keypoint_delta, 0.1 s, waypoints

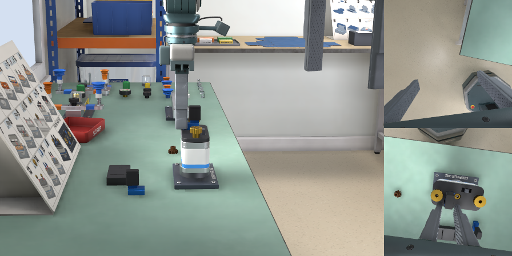R -20 319 1262, 0 100 0, 4 0 -100, 25. L 200 132 804, 0 100 0, -40 0 92, 128. Base. Camera 439, 0 26 97, 100 -1 0

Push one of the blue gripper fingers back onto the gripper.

R500500500500500495499500504 L500500500500501500500501500 B500500500
